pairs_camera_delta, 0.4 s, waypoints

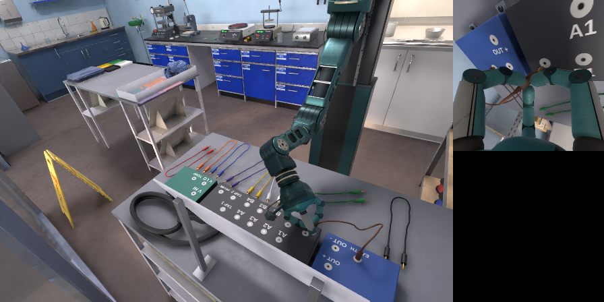R 242 216 647, 48 83 29, 6 -36 93, 11, tips 0 -14 136, 11 6 135, -13 8 136. Base. Camera 1503, -12 -79 -60

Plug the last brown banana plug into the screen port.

position x=-7 y=+1 z=+4 rotation rx=-5.3 ry=+12.3 rz=-8.8 grip=-3 thumb thumb_x=+0 thumb_y=+1 thumb_z=-1 index index_x=-1 index_y=+0 index_z=+0 middle middle_x=+1 middle_y=-2 middle_z=-1 | base forward=+0 left=+0 turn_left=+0.0
